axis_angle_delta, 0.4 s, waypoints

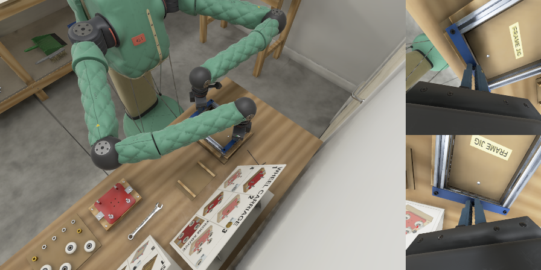R 797 -67 70, 0 0 -100, -51 86 0, 7. L 576 -65 69, 0 0 -100, 76 -65 0, 8. Base. Camera 1018 -549 974, -32 37 -87, 74 67 2

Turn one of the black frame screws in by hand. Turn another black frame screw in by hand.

right position: 0.0 0.0 -0.1; rotation: 0.02 0.02 -1.00 5.5; gripper: 0.4
left position: 0.0 0.0 0.1; rotation: -0.02 -0.01 -1.00 5.8; gripper: 0.4
base: 0.0 0.0 0.0
